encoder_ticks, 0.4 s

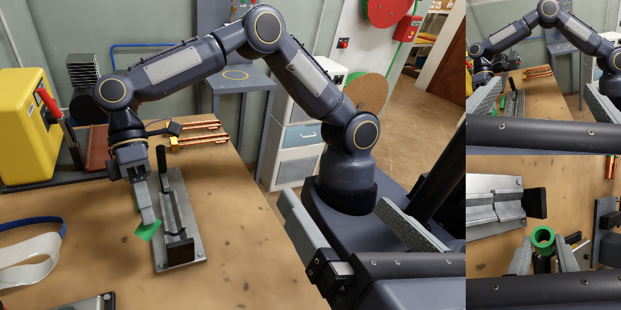R joints 4 46 8 64 19 76 -7, 577 -90 112, -10 69 -71, -3 71 70, 30. L joints 25 13 17 100 56 92 52, 392 120 301, -12 -99 -11, -96 14 -23, 110. Torso joints 505. Camera 567 251 492, -31 -75 -59, -94 33 7
2098,2576,2141,2779,2264,2908,1968,30,2338,2200,2237,3189,2688,3100,2639,110,505

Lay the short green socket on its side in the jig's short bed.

2113,2543,2178,2832,2222,2876,1786,20,2338,2200,2237,3189,2688,3100,2639,110,505
